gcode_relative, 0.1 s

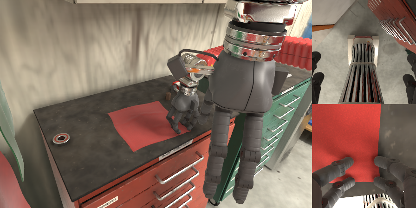R 431 -374 15, 0 0 -100, -78 -62 0, 31, tips 18 -23 147, 18 23 147, -18 23 147, -18 -23 147. L 398 -5 266, 0 0 -100, 0 -100 0, 126, tips 18 74 147, 18 -74 147, -18 -74 147, -18 74 147. Camera 477 235 479, 8 -84 -53, -99 -14 7

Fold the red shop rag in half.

T1 G91 G1 X1.5 Y1.4 Z-0.3 A0.0 B0.0 C0.0 S4.6
T1 M100 (thumb) 0.0 10.1 -4.0
T1 M100 (index) 0.0 -13.7 -5.8
T1 M100 (middle) 0.0 -13.7 -5.8
T1 M100 (ring) 0.0 13.8 -5.8
